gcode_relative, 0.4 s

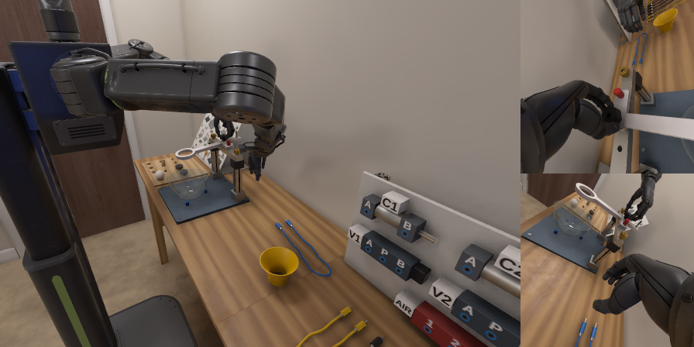R 474 -167 214, 0 0 -100, 27 96 0, 38, tips 12 14 105, 18 65 106, 4 64 106, -11 66 103, -23 67 92. L 515 148 253, 0 2 -100, -61 80 2, 26, tips 13 -20 104, 21 -59 105, 5 -60 104, -8 -35 47, -18 -35 43. Base. Camera 59 -813 590, 50 75 -44, 83 -55 2

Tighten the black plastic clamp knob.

T1 G91 G1 X0.0 Y0.0 Z0.0 A0.0 B0.0 C0.0 S38.4
T2 G91 G1 X-0.7 Y0.5 Z-0.9 A-0.4 B0.0 C-44.5 S11.0
T2 M100 (middle) 0.3 1.0 0.7
T2 M100 (ring) -0.9 -1.6 -0.7
